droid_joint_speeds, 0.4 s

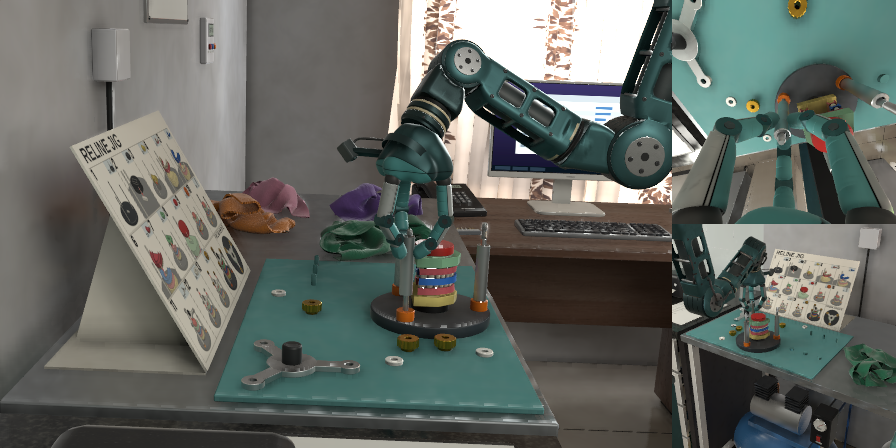R joints -2 7 113 26 -87 145, 452 66 125, 2 1 -100, -72 -69 -2, 11, tips 0 -15 151, 11 6 151, -11 7 151. Torso joints 844. Base. Camera 530 1129 400, 2 -97 -23, -100 -3 3

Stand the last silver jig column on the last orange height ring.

[0.00, -0.05, -0.12, 0.01, 0.15, -0.07, 1.00, 0.000, 0.001, -0.001, 0.000, 0.000, 0.000, 0.000, 0.000, 0.000, 0.000, 0.000, 0.000, 0.000]
